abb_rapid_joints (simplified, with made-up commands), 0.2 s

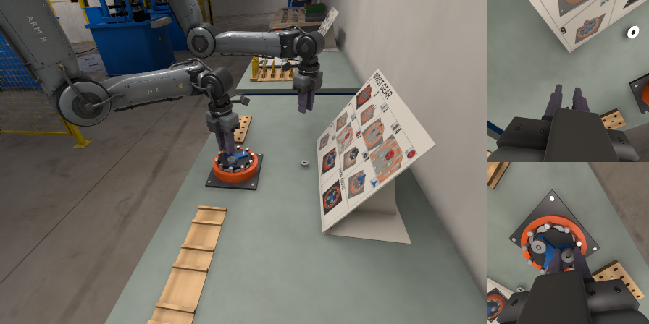R joints -4 -3 -56 88 70 -84 107, 261 18 79, 1 0 -100, -86 51 0, 24. L joints 15 1 4 76 -33 -91 -16, 507 237 120, 0 0 -100, -70 -71 0, 24. Torso joints 680. Base. Camera 467 -615 506, -19 78 -59, 98 18 -7
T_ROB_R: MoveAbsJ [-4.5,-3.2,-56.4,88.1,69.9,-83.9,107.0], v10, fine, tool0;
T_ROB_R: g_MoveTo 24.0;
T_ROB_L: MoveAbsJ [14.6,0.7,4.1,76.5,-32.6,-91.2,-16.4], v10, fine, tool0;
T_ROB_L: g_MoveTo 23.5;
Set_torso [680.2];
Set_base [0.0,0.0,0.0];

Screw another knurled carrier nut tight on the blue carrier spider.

T_ROB_R: MoveAbsJ [-4.7,-3.7,-56.0,87.6,70.6,-83.3,122.9], v10, fine, tool0;
T_ROB_R: g_MoveTo 39.0;
Set_base [0.1,-0.1,0.0];
